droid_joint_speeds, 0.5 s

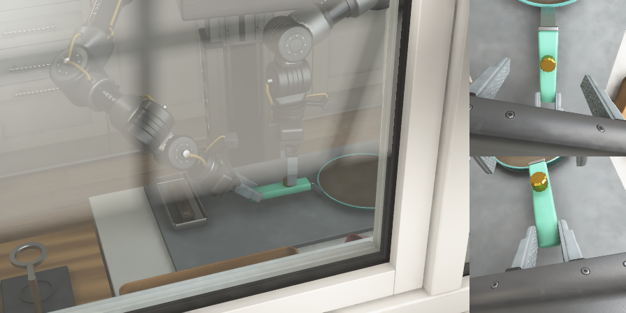R joints 55 29 -66 75 -62 14 27, 536 -90 61, -9 76 -64, 99 12 0, 29. L joints 91 -5 -111 74 -70 7 -106, 527 -12 108, -1 -1 -100, 99 -11 -1, 100. Torso joints 750. Camera 1884 -330 1003, -84 13 -53, 17 98 -4

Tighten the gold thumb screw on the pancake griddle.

[0.01, 0.01, -0.01, 0.01, 0.01, 0.00, 0.02, 1.00, 0.31, 0.14, 0.00, 0.36, 0.01, 0.18, 0.20, 0.00, -0.003]
